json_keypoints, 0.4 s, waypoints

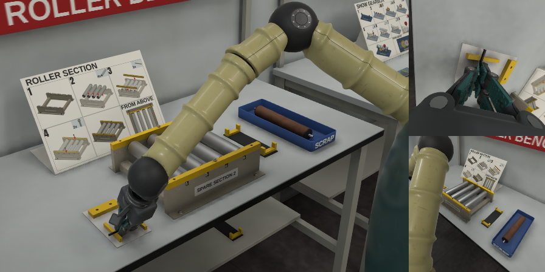R 687 337 26, 49 -10 -87, 85 -18 50, 4. Camera -59 959 783, 55 -69 -47, -78 -62 -1
{"arm": {"points": [628.2, 349.1, 129.7, 676.8, 339.1, 19.8, 697.3, 334.8, 31.9]}}

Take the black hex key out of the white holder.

{"arm": {"points": [628.5, 349.8, 156.8, 677.9, 339.1, 47.5, 695.2, 335.4, 57.6]}}
